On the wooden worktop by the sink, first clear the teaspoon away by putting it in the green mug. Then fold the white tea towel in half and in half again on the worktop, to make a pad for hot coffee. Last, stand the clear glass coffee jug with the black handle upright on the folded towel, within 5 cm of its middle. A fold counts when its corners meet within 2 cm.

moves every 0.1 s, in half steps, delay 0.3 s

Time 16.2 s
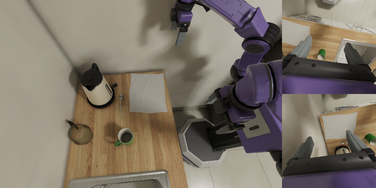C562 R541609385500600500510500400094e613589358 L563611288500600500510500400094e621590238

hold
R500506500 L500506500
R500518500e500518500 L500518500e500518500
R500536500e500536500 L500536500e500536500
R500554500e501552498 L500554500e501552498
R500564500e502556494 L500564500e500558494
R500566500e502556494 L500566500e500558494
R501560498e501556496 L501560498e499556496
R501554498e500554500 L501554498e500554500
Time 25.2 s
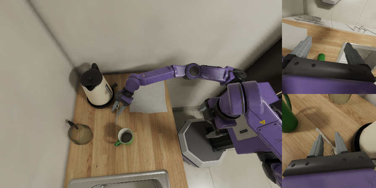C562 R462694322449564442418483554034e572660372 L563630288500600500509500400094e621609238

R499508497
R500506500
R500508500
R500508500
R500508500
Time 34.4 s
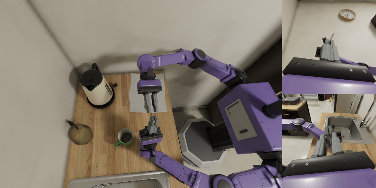C562 R512632300512528405404479482020e578646384 L514631293509413548596521519001e585673231

R492532512559542545500 L468570544435470518500
R492536510564546549500 L466576543430468521500
R492536512566546550500e565418507 L464580545428468520500
R491534514565546552500 L461580542428468520500
R492536516565546552500 L461578540430470519500
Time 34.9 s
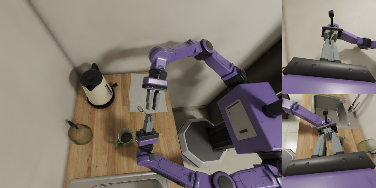C562 R511635304481555419408460494020e585637392 L509642300508435576590538523001e584670233

R496540518566548550500 L463572534435470518500
R501548517564546549500 L470562528444474515500
R503556516559544545500 L477546520458480511500
R506554513550536538500 L485530512473488506500
R505548510538528530500 L492516506486494504500
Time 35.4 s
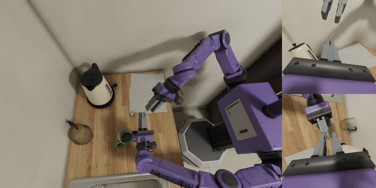C562 R510643306438569462426432496020e598620390 L501657309495479598578559517001e585662234

R504534508525518519500
hold
R501506503505504504500
R501502503
hold
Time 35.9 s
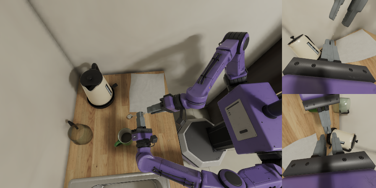C562 R511653309419558497442419488020e608610376 L499663311488494599575565513001e586656234

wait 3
R494504498502502501500
R489508496504502501500
R479514493506504502500
R473518493506504502500
R470520494506504502500
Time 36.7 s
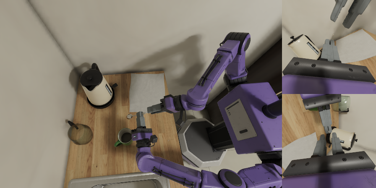C562 R511653309418557498443419488020e608609374 L499663311488494599575565513001e586656234

R471520499
R475516500502502501500
R483512501
R489508501
R496502501
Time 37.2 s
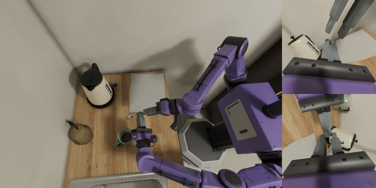C562 R505657308418557503443419486020e605611369 L499663311488494599575565513001e586656234

hold
hold
R500500500500500500480
hold
hold
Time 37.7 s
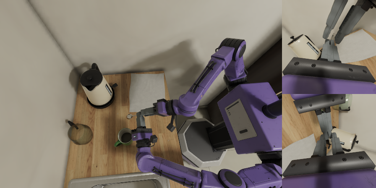C562 R503659308418557503444419486020e603612368 L499663311488494599575565513001e586656234

hold
hold
hold
L500498500501500498520
hold
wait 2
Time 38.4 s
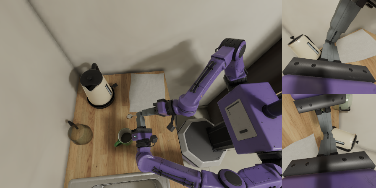C562 R503659308418557503443419486002e603612368 L499663311488494599575565513001e586657234

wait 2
L501502496
L503502486
L506502470
L509500455498500499500
R496500501491502501500 L518498441494498494500
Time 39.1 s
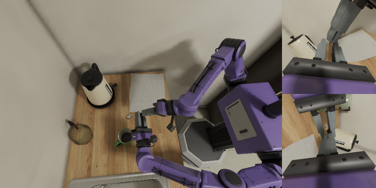C562 R503659308418557503443419486002e603612368 L499663311488494599575565513021e586656234

R486504504480504502500 L531494432489496484500
R473510510463508504500 L552486429480494472500
R461516516446512505500 L571480429471492461500
R449518519432514509500e473524550 L585474430462490451500
R442520523423516508500 L593472430457488445500
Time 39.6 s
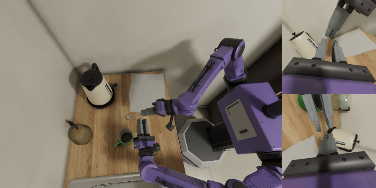C562 R502659308417556501444418492002e602613369 L502662300487498599578561512021e589653226

R439520524419516508500 L598470430457488441500
R437520523417518508500 L600470428457486441500
R437520523415518509500 L597470431456488443500
R437520525415518509500 L591470436459488446500
R437522525419516508500 L577474446465490454500
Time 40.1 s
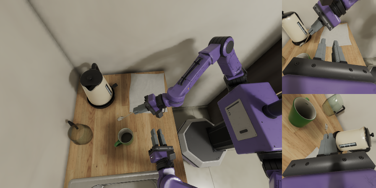C562 R491663312414548484449423538002e596618378 L520657286484529594594533506021e607631213

R433524524425514509500 L558482459474492466500
R428530520434514507500 L537490472482496477500
R422534518445512507500 L520496486
R419540515454510505500
R418544512460508506500
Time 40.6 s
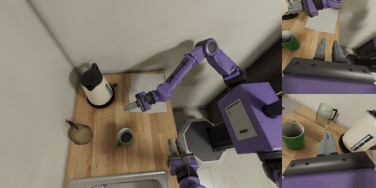C562 R477667317409530472460454579002e587632389 L536652274490555583599503510021e623617213

R416546510465508505500
R417548508467508504500
R419546508469506504500
R423544508469506504500
R436538508475506504500
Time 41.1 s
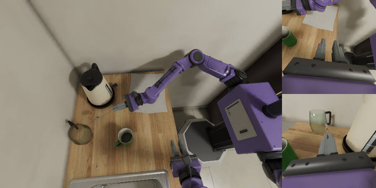C562 R461676319406518470467480592002e577651389 L538651273492557582600500510021e625615214

R452530505480506502500
R472518503487504502500
R485508499
hold
hold
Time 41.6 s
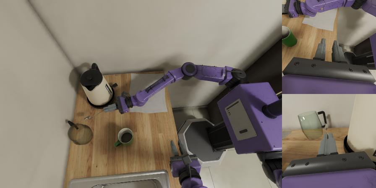C562 R447684321405511471471497596002e572668379 L537652273492557582600500510021e624615214

R499498502
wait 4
R502498501
hold
hold
R500498500
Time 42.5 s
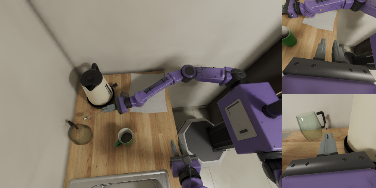C562 R446685321405510472471499596002e572671377 L537652273492557582600500510021e624615214

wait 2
R497502497500498500500
R492506493
R484512486499494502500
R479514480499492502500
R476516477497492503500
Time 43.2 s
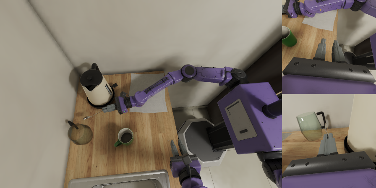C562 R446684321405510472471499596002e572670377 L537652273492557582600500510021e624615214

R478516478497492501500
R486516478497494501500
R494510479
R503506478500496500500
R507502479
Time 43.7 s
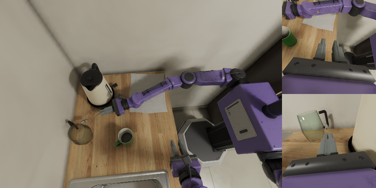C562 R442687317406509467467500594002e571675366 L537652273492557582600500510021e624615214

R513500481500496500500
R517500482
R518500483
R518498485
R517498487
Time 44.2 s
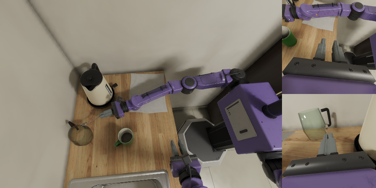C562 R441689313407508465465500594002e572677360 L537652273492557582600500510021e624615214

R514498490
hold
hold
R503500499500498500500
hold
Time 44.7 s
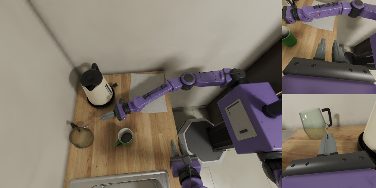C562 R445688311407508464464500593002e571677367 L537652273492557582600500510021e624615214

hold
R500500500
hold
hold
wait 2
R504498499500496500500
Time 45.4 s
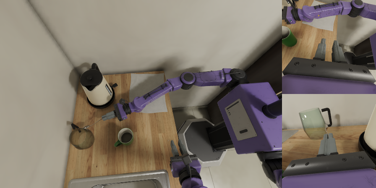C562 R445689310407508464463500593002e571677367 L537652273492557582600500510021e624615214

R508498501500492500500
R512498502500486500500
R516500501499480502500
R519500500499480502500
R522500497499482502500
R522500493500488500500
R521498488
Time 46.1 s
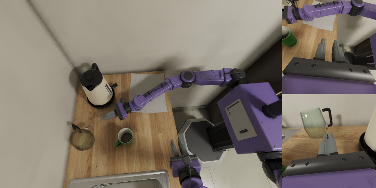C562 R447688311410508458458500591002e571677371 L537652273492557582600500510021e624615214

R520498484
R518500483
R518500485
R518500485
R515500486
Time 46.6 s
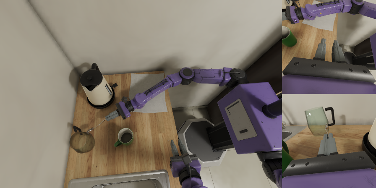C562 R451688309413508451451500587002e572677377 L538651273492557582600500510021e624615214

R512500489
hold
hold
hold
hold
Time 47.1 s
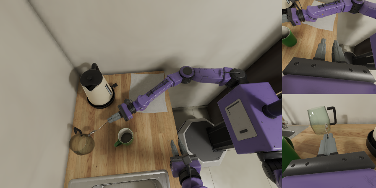C562 R454688306413508451451500587002e572677379 L538651273492557582600500510021e624615214

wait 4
R494500504
R489498509500498500500
R480494516
R472492520
R463490515499498502500
R459492507
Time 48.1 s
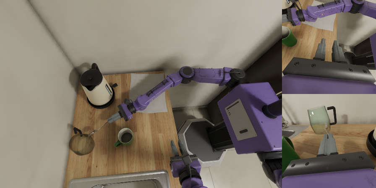C562 R454688307414508450450500587002e572677379 L538651273492557582600500510021e624615214

R460492499499502502500
R467496493500504500500
R479496487500510500500
R489496482500512500500
R497498478500514500500
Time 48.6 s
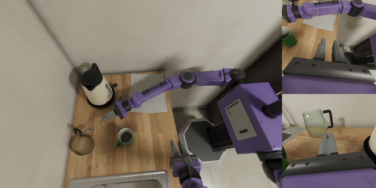C562 R446687309414507450449500586002e571677369 L537652273492557582600500510021e624615214

R501498477
R508500475
R513500479500498500500
R519500481500492500500
R524500485500490500500
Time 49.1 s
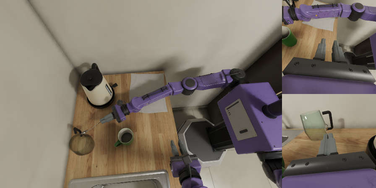C562 R444687305410507456456500590002e572677358 L537652273492557582600500510021e624615214

R527498484500490500500
R526498486500490500500
R526496492
R525496502500492500500
R521494518
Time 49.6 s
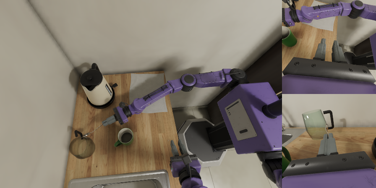C562 R448687301412507453453500588002e571676364 L537652273492557582600500510021e624615214

R516490533
R506488544
R496486549
R485488545
R476488540
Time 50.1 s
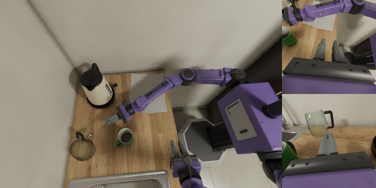C562 R452685304414507449449500586002e571675374 L537652273492557582600500510021e624615214

R467492523497500501500
R463496509
R465500497
R472500495499500502500
R483502494
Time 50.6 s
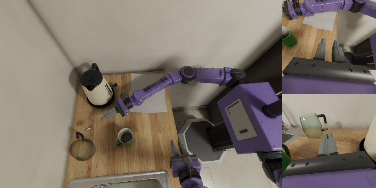C562 R448683311414507449449500586002e571674376 L538651273492557582600500510021e624615214

hold
hold
L500498500
hold
hold
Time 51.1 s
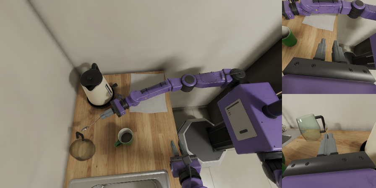C562 R444684310414506449449500586002e571676363 L537652273492557582600500510021e624615214

R499498496500504500500
R499498491500508500500
R499498485500512500500
R498500480500516500500
R497500478500520500500
R496502475499520502500
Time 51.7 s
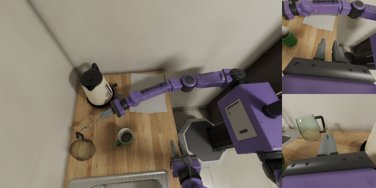C562 R444684310413506450450500587002e572676362 L537651273492557582600500510021e624615214

R498500476499518502500
R501502477500514500500
R503498480500508500500
R505498485500500500500
R504498493500490500500
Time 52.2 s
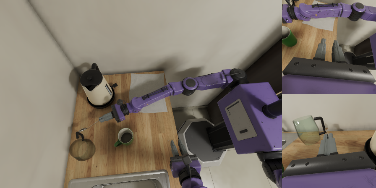C562 R443684306408506461461500592002e572676356 L537651273492557582600500510021e624615214

R505500497500482500500
R508500501500478500500
R509500503500476500500
R511498504500476500500
R511498504500476500500
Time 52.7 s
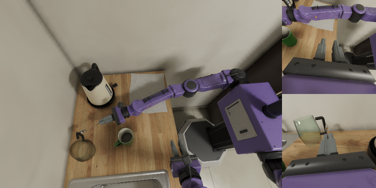C562 R444684303408506461461500592002e573676354 L537651273492557582600500510021e624615214

R513498504500476500500
R516500503500476500500
R516500503500478500500
R514500503500484500500
R508500501500490500500
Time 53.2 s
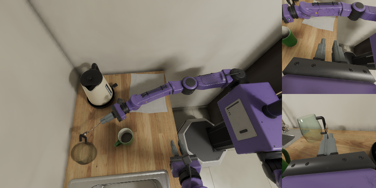C562 R446684304416506446446500584002e572676358 L537651273492557582600500510021e624615214

hold
hold
hold
hold
R501498498497502501500
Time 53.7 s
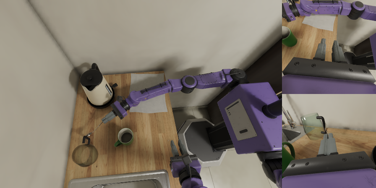C562 R448684304422506438438500578002e572676360 L537651273492557582600500510021e624615214

R499496496497504501500
R498494493497506501500
R499494491500504500500
R505496491500498500500
R510496497503490499500
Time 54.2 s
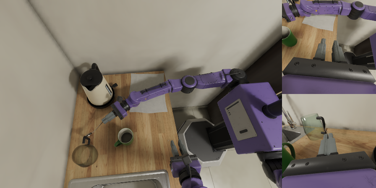C562 R448684304421505439439500579002e572676361 L537651273492557582600500510021e624615214

R516496501503484499500
R519494506503482497500
R520492505504482495500
R520492503506482494500
R521488501506484494500
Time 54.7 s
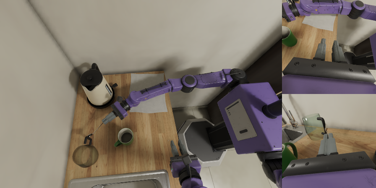C562 R449683303424506436435500576002e572675361 L537651273492557582600500510021e624615214

R522488497507484492500
R523488495507486492500
R523488493509488492500e499482521
R523486489509492492500
R526484486511494491500
